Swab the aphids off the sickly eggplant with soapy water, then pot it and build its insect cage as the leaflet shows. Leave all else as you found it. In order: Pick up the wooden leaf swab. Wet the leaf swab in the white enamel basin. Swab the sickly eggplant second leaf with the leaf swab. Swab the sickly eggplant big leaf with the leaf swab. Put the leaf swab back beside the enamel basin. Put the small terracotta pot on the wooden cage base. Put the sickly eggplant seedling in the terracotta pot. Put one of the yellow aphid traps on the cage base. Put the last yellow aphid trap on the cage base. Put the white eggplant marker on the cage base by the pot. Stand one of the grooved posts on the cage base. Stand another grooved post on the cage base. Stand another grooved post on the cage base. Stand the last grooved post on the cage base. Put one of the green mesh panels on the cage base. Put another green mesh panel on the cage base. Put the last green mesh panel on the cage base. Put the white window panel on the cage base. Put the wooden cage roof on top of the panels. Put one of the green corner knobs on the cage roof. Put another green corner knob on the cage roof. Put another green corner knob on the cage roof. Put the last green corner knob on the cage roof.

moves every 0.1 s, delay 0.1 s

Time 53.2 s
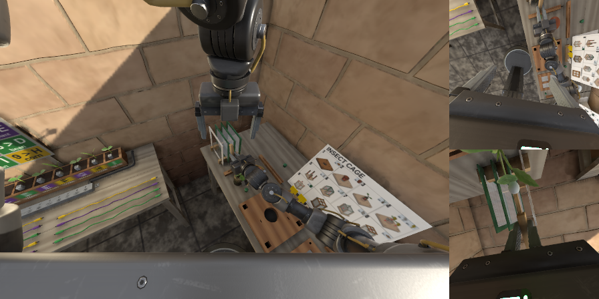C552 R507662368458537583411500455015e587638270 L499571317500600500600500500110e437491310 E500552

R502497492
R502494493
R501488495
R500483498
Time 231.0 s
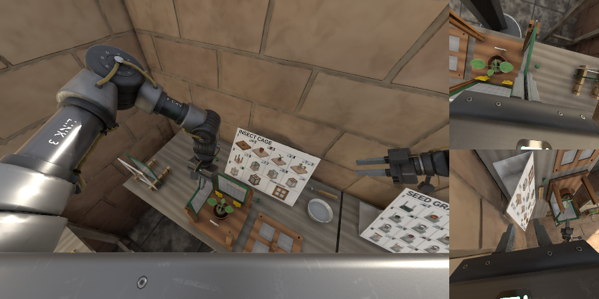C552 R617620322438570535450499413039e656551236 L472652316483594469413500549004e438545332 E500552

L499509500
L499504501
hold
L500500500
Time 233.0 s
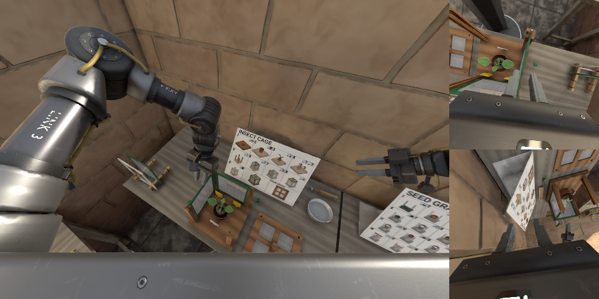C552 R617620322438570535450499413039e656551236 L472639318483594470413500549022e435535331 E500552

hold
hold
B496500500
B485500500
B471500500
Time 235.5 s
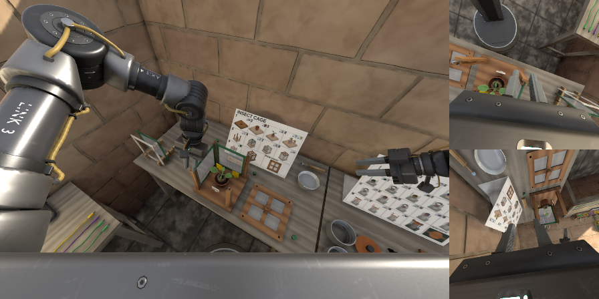C552 R617620322438570535450499413039e656551236 L458631332482595477405489530022e423528329 E500552

L456507541513477507500
L456507541513477506500
L457504540514477505500e475510498
L457503539514477505500e477511498
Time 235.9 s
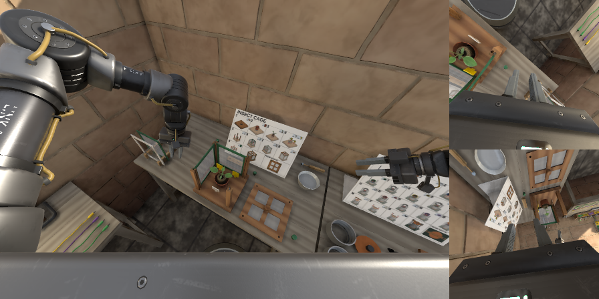C552 R617620322438570535450499413039e656551236 L440634349479597487403478495022e413531328 E500552

L456505539514477504500
L456506540514477503500
L456507541514477503500
L456507542515477502500
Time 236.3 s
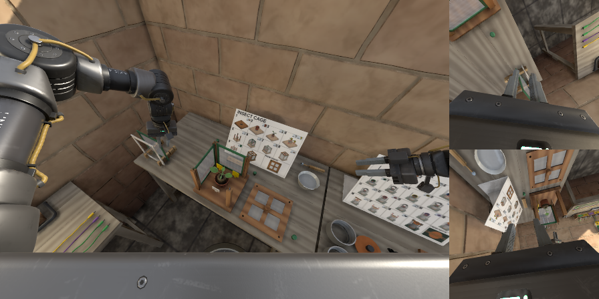C552 R617620323438570535450499413039e657551236 L420636368476597500413478455022e405536327 E500552

L456507541515477501500e484519498
L455508540515477501500e485523498
L455510538515478500500
L456513537515479499500e491528499
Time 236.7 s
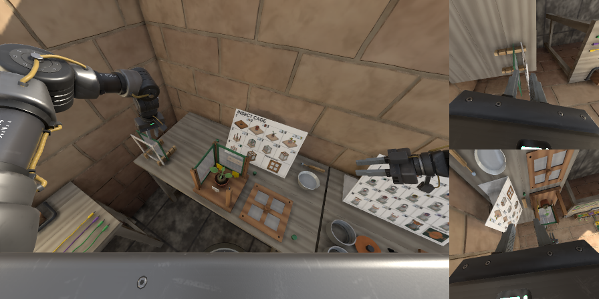C552 R617620322438570535450499413039e656551236 L401639384473596511433490426022e400544327 E500552

L460517535514481499500e497532500
L469521528510487499500
L480521521506493500500
L490518512
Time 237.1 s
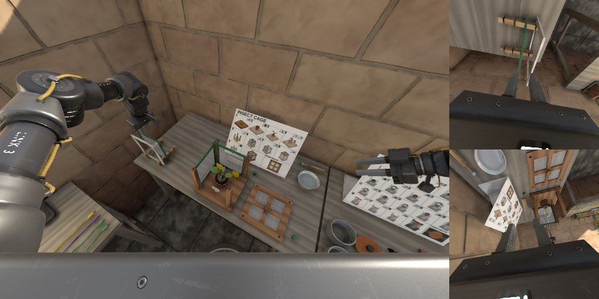C552 R617619322438570535450499413039e657551236 L388646394472594518449501414022e401556327 E500552

L497513506501499500500
hold
hold
L500501500
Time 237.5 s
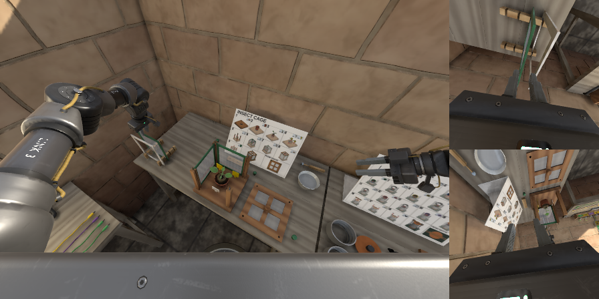C552 R617620322438570535450499413039e656551236 L387650397471594518450502413022e404560328 E500552

hold
hold
L500509503
L499519505
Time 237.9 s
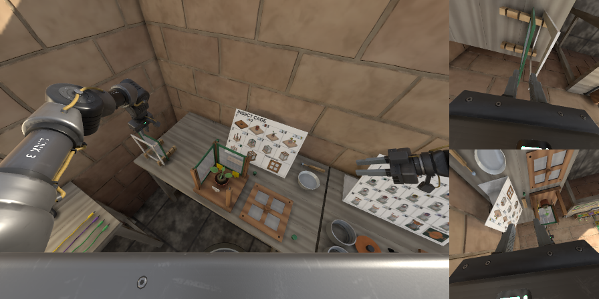C552 R617619322438570535450499413039e656551236 L387650397471594519450502413022e405561328 E500552

L499526505
L497526504
L497521503
L497513502
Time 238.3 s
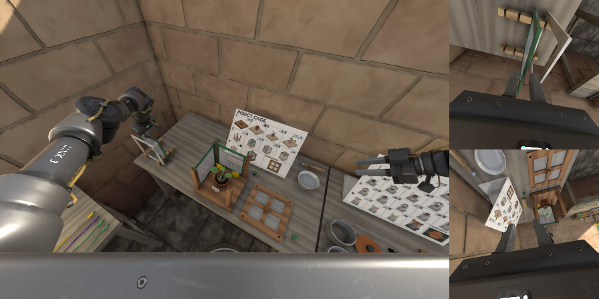C552 R617620322438570535450499413039e656551236 L386660399471594518450502413022e414574328 E500552

L499505502
hold
hold
hold
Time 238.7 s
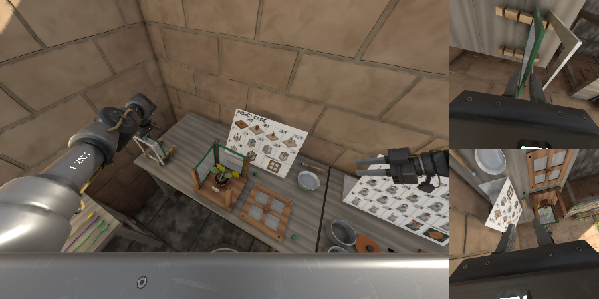C552 R617619322438570535450499413039e656551236 L385663399471594519450502413022e417577328 E500552

L499500500500500500478
hold
hold
hold
hold
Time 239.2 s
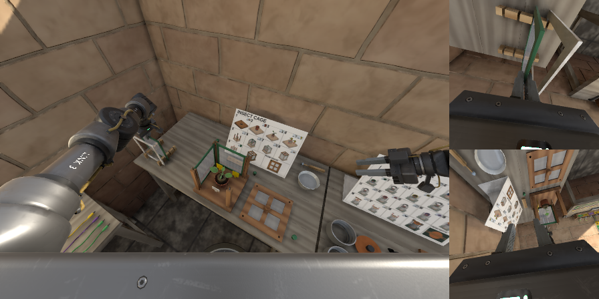C552 R617619322438570535450499413039e656551236 L385663399471594519450502413004e417577328 E500552

hold
L500498500
L501490500
L501481501
L502473501
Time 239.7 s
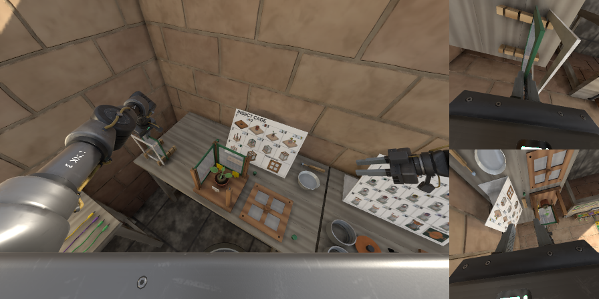C552 R617619322438570535450499413039e656551236 L385659400471594519450502413004e415573328 E500552

L504470501500501499500
L514464504501504498500
L524461507501506498500
L535460509501508497500
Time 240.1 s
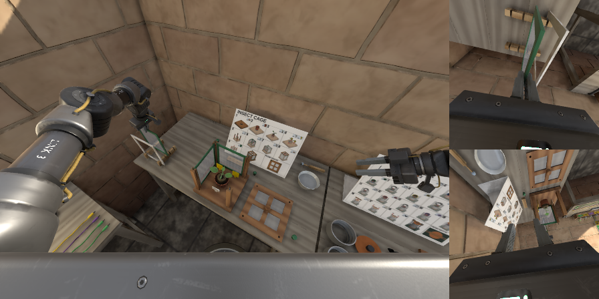C552 R617619322438570535450499413039e657551236 L391645401473594521446503416004e408559329 E500552

L543463510501509496500
L547465510502510496500
L548467509501511497500
L550467508501511497500
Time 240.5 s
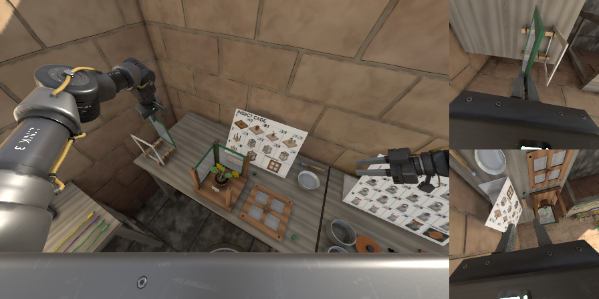C552 R617620322438570535450499413039e656551236 L409630405481595526435508424004e410548330 E500552

L550468507502511496500
L552469504502512496500
L552470502501512497500
L553469499501512497500e517476499
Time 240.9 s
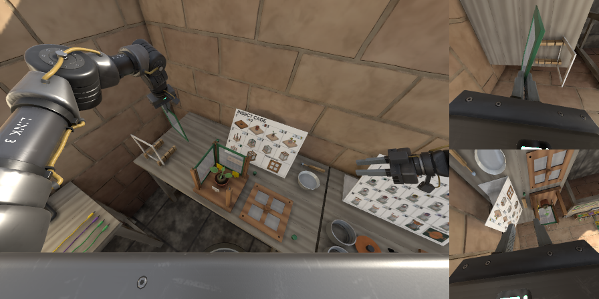C552 R617619322438570535450499413039e657551236 L433616407491595531423513438004e416539330 E500552

L551470496502513497500
L552469493502513498500
L552470491501513498500
L552472488501513498500
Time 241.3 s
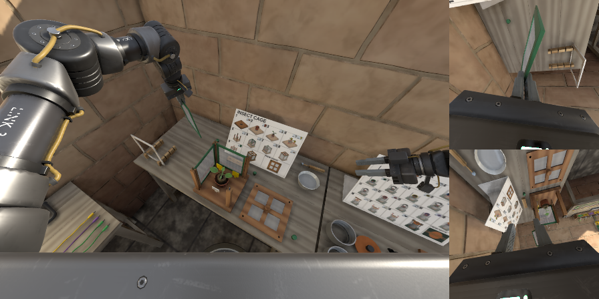C552 R617620322438570535450499413039e656551236 L452605405499594534414516451004e422530329 E500552

L551474484501514498500
L550474479502515499500
L547474476502515499500
L547475474501515500500
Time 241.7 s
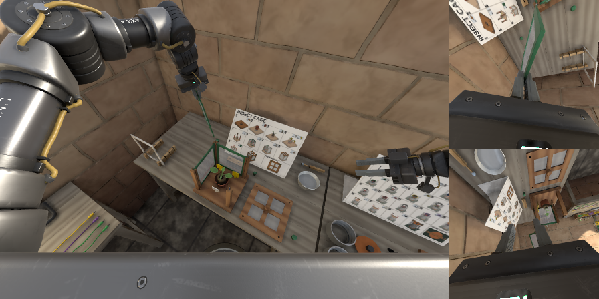C552 R617620322438570535450499413039e656551236 L472595397507593535406519470004e426523327 E500552

L548477473501515500500
L547480469501516501500e515481493
L544482466502517501500e512480492
L540487460501517502500
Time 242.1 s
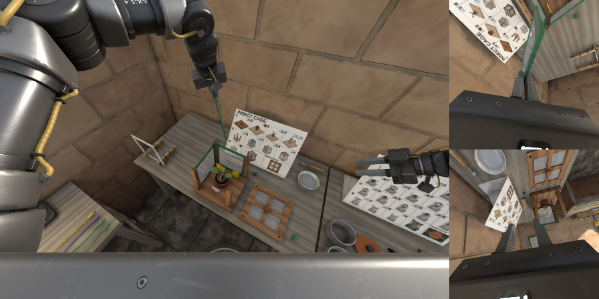C552 R617620322438570535450499413039e656551236 L493585383515593535402517496004e432515325 E500552

L537492454501518502500
L534497450501518503500
L530501448501518504500
L526507448501518505500
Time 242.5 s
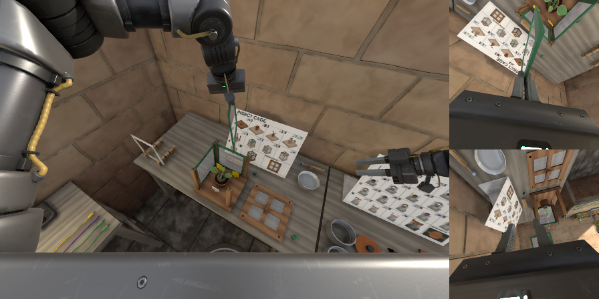C552 R617620322438570535450499413039e657551236 L506584365518593533402513518004e436510322 E500552

L522513447502519506500
L517519448502518506500
L511522451501516506500
L506523462500512505500
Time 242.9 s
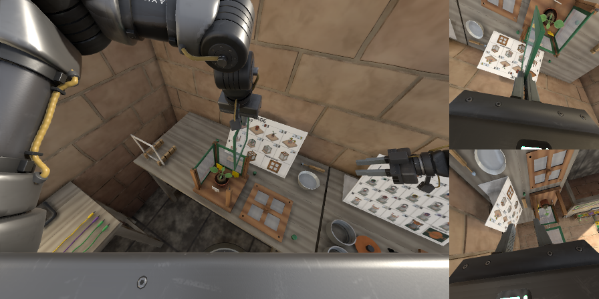C552 R617620323438570535450499413039e656551236 L513591344518593531409504542004e442510322 E500552

L503522474500509504500e512505501
L501518486500505502500e508504501
L500511493500502501500e504504501
L499506497e501503501
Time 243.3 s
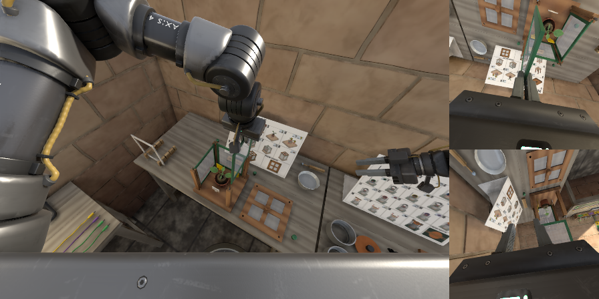C552 R617620322438570535450499413039e656551236 L514599336517594530413500550004e445512322 E500552

hold
hold
hold
hold
L499500501
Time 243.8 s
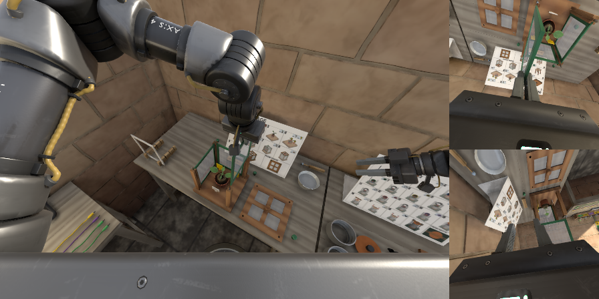C552 R617620322438570535450499413039e656551236 L514599336517594530413500550004e446512322 E500552

L499502501
L499503501
L499504500
L499504499
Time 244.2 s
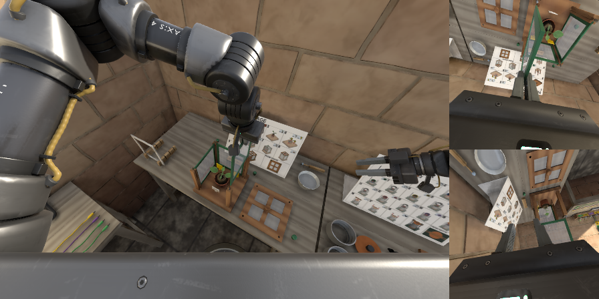C552 R617620322438570535450499413039e656551236 L514600336517594530413500550004e445513323 E500552

L499505499
L499505500
L500505500
L499505500
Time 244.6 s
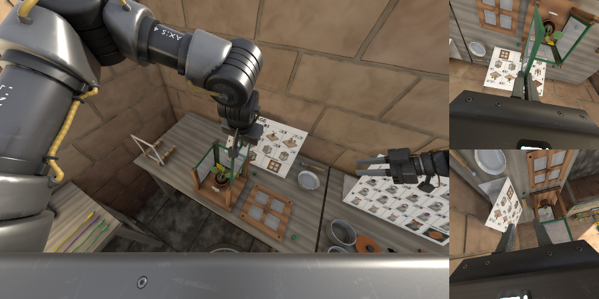C552 R617620322438570535450499413039e656551236 L514602336517594529413500550004e446515323 E500552

L499505500
L499506500
L499506499
L499505499
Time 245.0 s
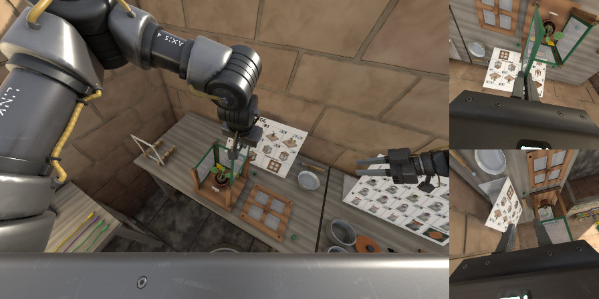C552 R617620322438570535450499413039e656551236 L513605336517594530413500550004e446516324 E500552

L500503500
L500502501
L500502501
L499502500
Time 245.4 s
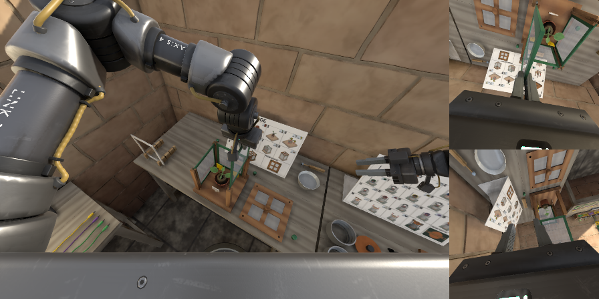C552 R617620322438570535450499413039e656551236 L513606336517594529413500550004e446517324 E500552

L500503500
L500503500
L500504500
hold
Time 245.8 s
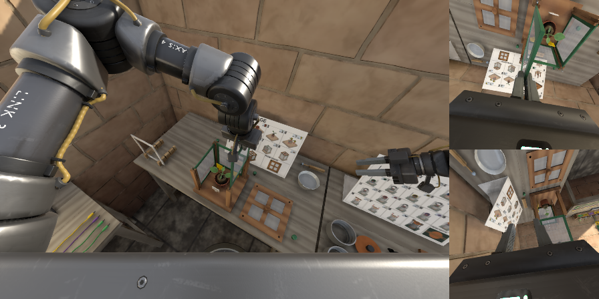C552 R617620322438570535450499413039e656551236 L514608336517594530413500550004e446518325 E500552

hold
hold
L499509499
L499520499
L500530498
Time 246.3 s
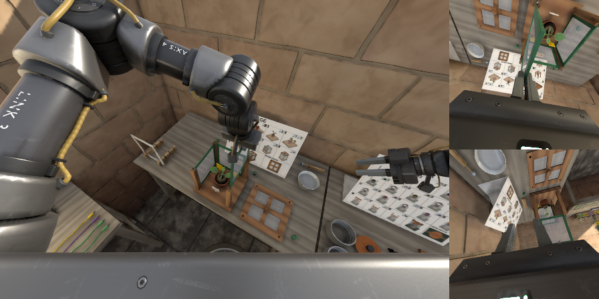C552 R617620323438570535450499413039e656551236 L513610336517594529413500550004e447522326 E500552

L501535498
L501538498
L501539498
L500540499e509528504
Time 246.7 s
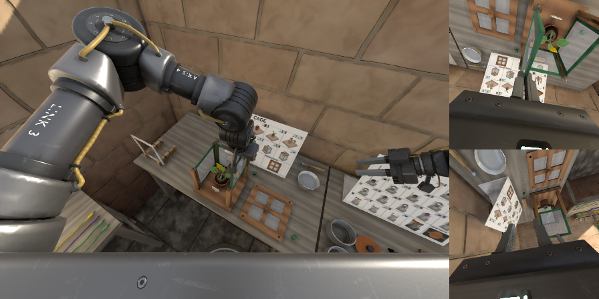C552 R617620322438570535450499413039e656551236 L514627336517594530413500550004e450533328 E500552

L499539499e508527503
L499537498e505529503
L499536497e505529502
L500533498e503526501
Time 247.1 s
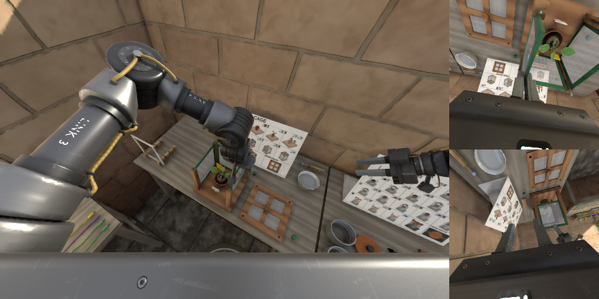C552 R617619322438570535450499413039e656551236 L514643335517594530413500550004e453545330 E500552

L500529498500500500500
L500523499
L500520499
L499515500
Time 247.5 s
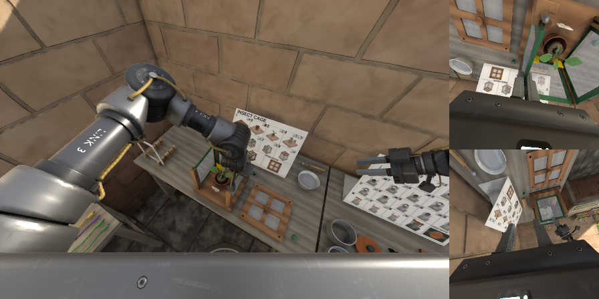C552 R617619322438570535450499413039e656551236 L514652335517594531413500550004e454553330 E500552

L498510500
L498505499
hold
L499503498
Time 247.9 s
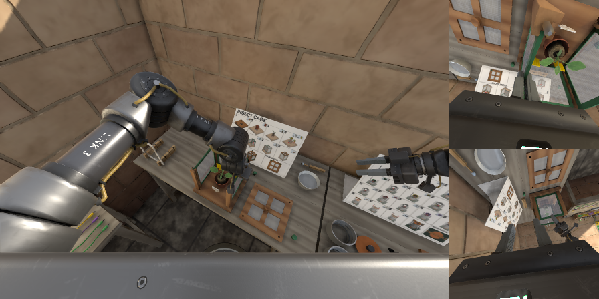C552 R617619322438570535450499413039e656551236 L514655335517594530413500550004e453555330 E500552

hold
hold
L499500500500500500500
hold
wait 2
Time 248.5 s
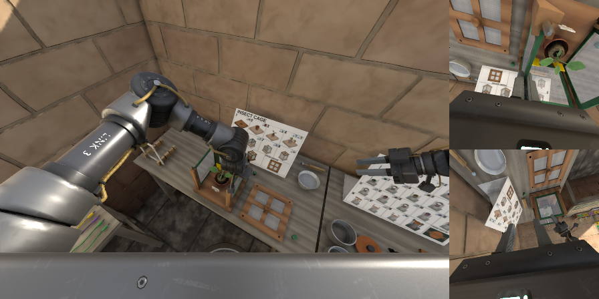C552 R617619322438570535450499413039e656551236 L514655335517594530413500550004e453555330 E500552

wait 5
L500500500500500500518
hold
hold
hold
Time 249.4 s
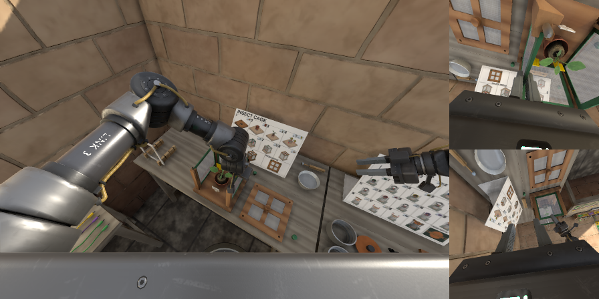C552 R617619322438570535450499413039e656551236 L514655335517594530413500550022e454555330 E500552

hold
hold
L499494498
L497485496499500500500
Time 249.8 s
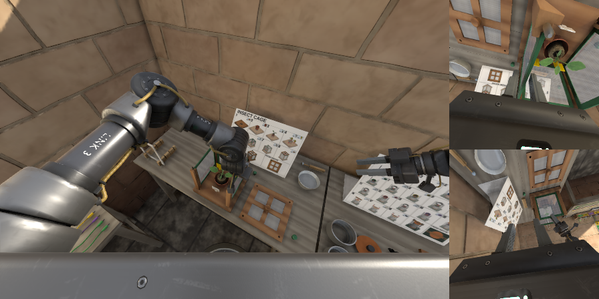C552 R617619322438570535450499413039e656551236 L514654335517594530413500550022e454554330 E500552

L495475494
L492467494
L482467499500497500500
L463475508498492500500
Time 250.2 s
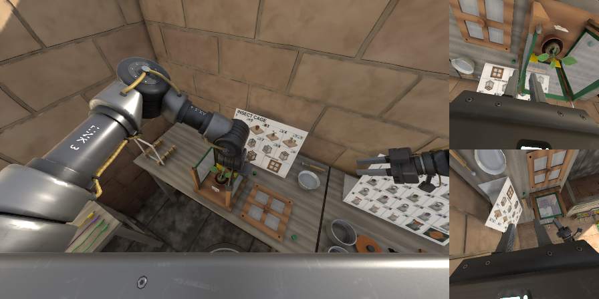C552 R617619323438570535450499413039e656551236 L510642333517594530413500548022e449545330 E500552

L449486517497487500500
L442493524496483500500e451490503
L442497525496481501500e455490500
L443498524496479501500
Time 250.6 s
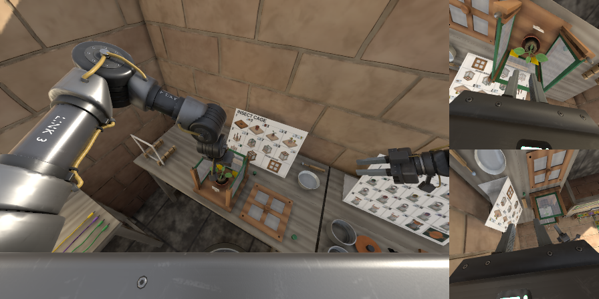C552 R617619322438570535450499413039e657551236 L488639342510595528404502528022e431540331 E500552

L444499523497479501500
L444499525498479501500
L444500525498480501500
L446500524498479501500
